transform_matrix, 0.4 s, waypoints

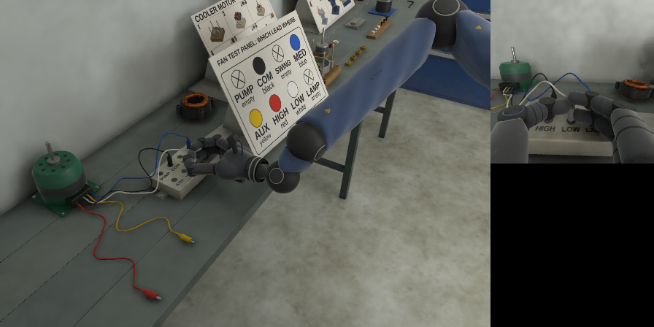R 1037 -301 65, 96 -26 -13, -26 -97 -3, 0, tips 0 -13 159, 15 2 159, -15 13 160. Base. Camera 654 476 725, 23 -74 -63, -96 -29 -1
matrix: 0.120 -0.261 0.958 1.037 -0.058 -0.965 -0.255 -0.301 0.991 -0.025 -0.131 0.065; gripper: 0.000; thumb: 0.000 -0.013 0.159; index: 0.015 0.002 0.159; middle: -0.015 0.013 0.160
base: 0.000 0.000 0.000

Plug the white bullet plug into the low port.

matrix: 0.122 -0.259 0.958 1.036 -0.059 -0.966 -0.253 -0.300 0.991 -0.025 -0.133 0.052; thumb: 0.000 -0.002 0.152; index: 0.015 -0.005 0.155; middle: -0.015 0.002 0.155
